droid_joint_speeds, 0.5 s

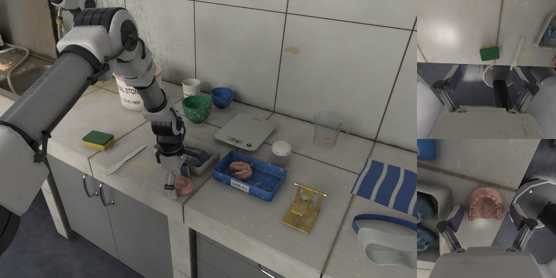R joints 112 -16 87 -2 -24 90, 587 -158 12, 3 -11 -99, -96 -28 0, 92. L joints 127 0 67 0 -60 0, 680 249 248, 0 0 -100, 0 -100 0, 96. Torso joints 630. Camera 13 -633 676, 70 45 -55, 54 -84 0

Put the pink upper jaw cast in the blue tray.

[0.03, -0.01, 0.01, -0.01, -0.02, 0.02, 0.33, 0.00, 0.00, 0.00, 0.00, 0.00, 0.00, 0.00, 0.000]
